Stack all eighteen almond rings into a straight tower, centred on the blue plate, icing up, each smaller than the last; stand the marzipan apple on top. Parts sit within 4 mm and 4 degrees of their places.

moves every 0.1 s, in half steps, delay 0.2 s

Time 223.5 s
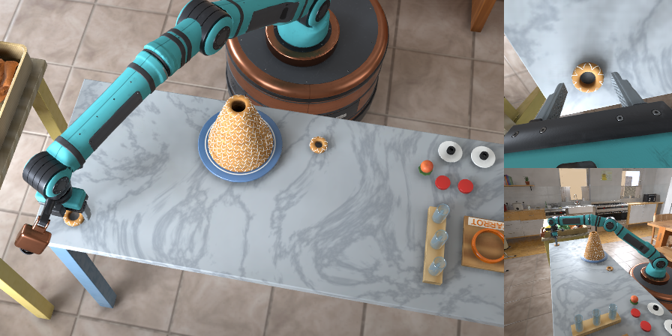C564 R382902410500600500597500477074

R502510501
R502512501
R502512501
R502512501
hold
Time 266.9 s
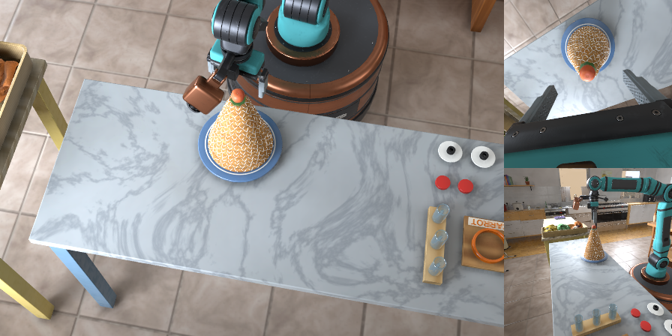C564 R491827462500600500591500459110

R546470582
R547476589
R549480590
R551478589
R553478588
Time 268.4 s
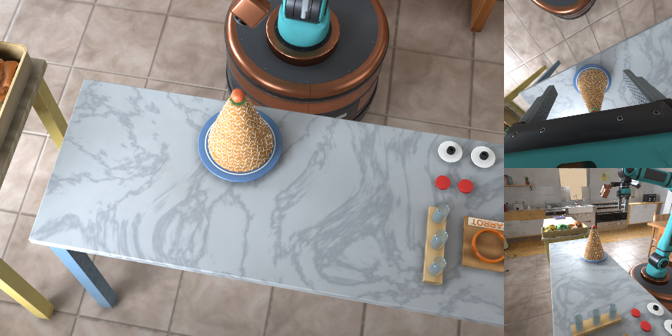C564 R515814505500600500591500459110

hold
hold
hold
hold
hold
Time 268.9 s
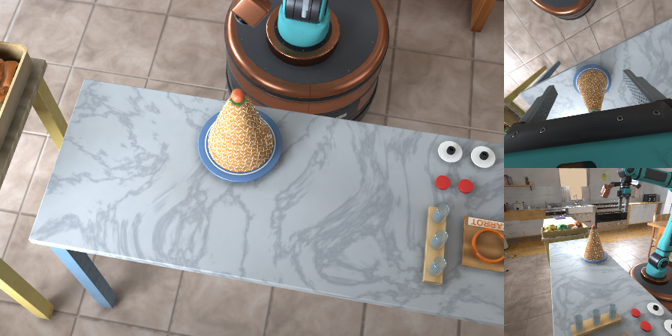C564 R515814505500600500591500459110

hold
hold
hold
hold
hold
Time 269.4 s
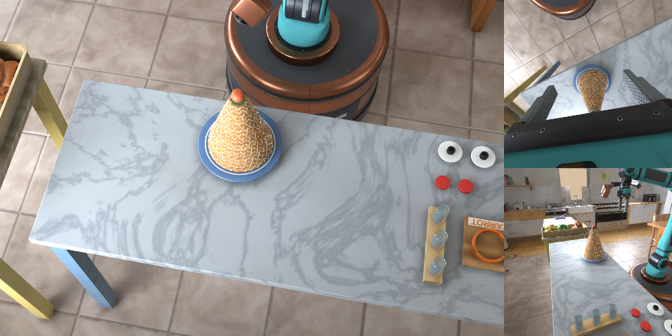C564 R515814505500600500591500459110

done
